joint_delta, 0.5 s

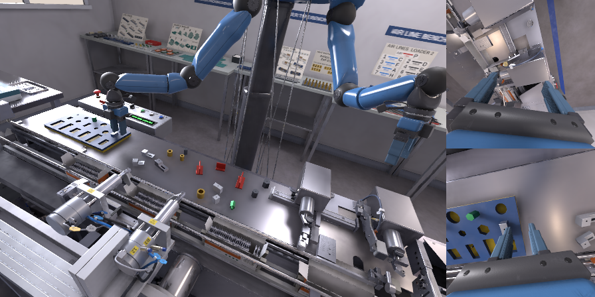R joints 82 30 63 0 -92 -48, 150 -743 964, 0 -1 -100, 57 82 0, 35. L joints -5 39 87 0 -113 29, 661 160 1186, 21 -2 -98, -38 92 -10, 94. Torso joints 845. Base. Camera 1059 -518 1523, -78 23 -58, 20 97 12

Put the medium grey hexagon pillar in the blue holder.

R388347735503418575500 L500500501500500500500 B500500500
